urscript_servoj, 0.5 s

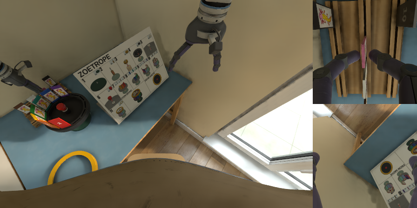R joints 124 9 -102 88 -84 32 78, 392 -118 1043, 0 0 -100, 0 100 0, 126, tips 0 -74 146, 0 74 147. L joints 91 49 -120 35 -61 29 139, 463 581 829, 16 -7 -98, -59 -81 -4, 12, tips 0 14 146, 0 -14 147. Torso joints 475. Base. Camera 91 2 1328, 50 0 -86, 0 -100 0
servoj([2.1711, 0.1522, -1.7863, 1.5444, -1.4701, 0.5663, 1.3589]) # right
rq_move(0) # right
set_thumb([0.000, -0.074, 0.146]) # right
set_index([0.000, 0.074, 0.147]) # right
servoj([1.5948, 0.8500, -2.0976, 0.6156, -1.0669, 0.5114, 2.4218]) # left
rq_move(232) # left
set_thumb([0.000, 0.014, 0.146]) # left
set_index([0.000, -0.014, 0.147]) # left
set_torso([0.475])
set_base([0.000, 0.000, 0.0000])

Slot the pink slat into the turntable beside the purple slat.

servoj([1.5743, 0.8400, -2.0982, 0.5954, -1.0492, 0.5214, 2.4230]) # left
rq_move(255) # left
set_thumb([0.000, 0.004, 0.146]) # left
set_index([0.000, -0.004, 0.147]) # left
